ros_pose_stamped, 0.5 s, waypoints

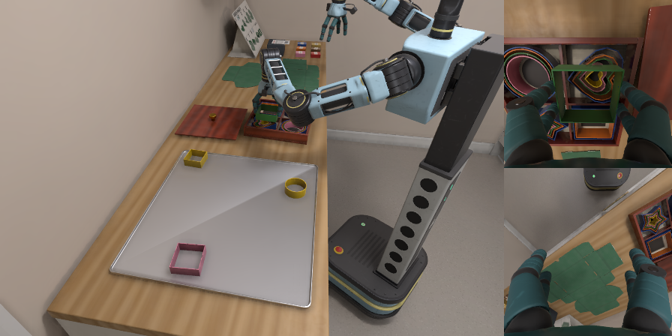R 540 -180 1161, 0 0 -100, 0 100 0, 112, tips 19 -66 131, 19 66 131, -19 66 131, -19 -66 131. L 538 249 945, -1 0 -100, 87 49 0, 83, tips 19 49 131, 19 -50 131, -19 -50 132, -19 50 132. Base. Camera -263 1132 1589, 56 -55 -63, -70 -71 0
right_pose: {position: {x: 0.5404, y: -0.1799, z: 1.1608}, orientation: {x: 0.000, y: -1.000, z: 0.001, w: 0.000}}
right_gripper: {position: 0.1117}
right_thumb: {thumb_x: 0.0186, thumb_y: -0.0659, thumb_z: 0.1312}
right_index: {index_x: 0.0186, index_y: 0.0657, index_z: 0.1312}
right_middle: {middle_x: -0.0186, middle_y: 0.0657, middle_z: 0.1312}
right_ring: {ring_x: -0.0186, ring_y: -0.0657, ring_z: 0.1312}
left_pose: {position: {x: 0.5376, y: 0.2488, z: 0.9449}, orientation: {x: -0.503, y: -0.864, z: 0.000, w: 0.004}}
left_gripper: {position: 0.0835}
left_thumb: {thumb_x: 0.0185, thumb_y: 0.0494, thumb_z: 0.1310}
left_index: {index_x: 0.0186, index_y: -0.0503, index_z: 0.1313}
left_middle: {middle_x: -0.0186, middle_y: -0.0504, middle_z: 0.1317}
left_ring: {ring_x: -0.0186, ring_y: 0.0495, ring_z: 0.1316}
base: {forward: 0.0000, left: 0.0000, turn_left: 0.000}

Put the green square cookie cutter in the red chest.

right_pose: {position: {x: 0.5404, y: -0.1805, z: 1.1606}, orientation: {x: 0.000, y: -1.000, z: 0.001, w: 0.000}}
left_pose: {position: {x: 0.5972, y: 0.1698, z: 0.9464}, orientation: {x: -0.504, y: -0.864, z: -0.002, w: -0.001}}
left_gripper: {position: 0.0694}
left_thumb: {thumb_x: 0.0185, thumb_y: 0.0470, thumb_z: 0.1310}
left_index: {index_x: 0.0186, index_y: -0.0457, index_z: 0.1314}
left_middle: {middle_x: -0.0186, middle_y: -0.0473, middle_z: 0.1318}
left_ring: {ring_x: -0.0186, ring_y: 0.0467, ring_z: 0.1317}
base: {forward: 0.0001, left: 0.0000, turn_left: 0.000}
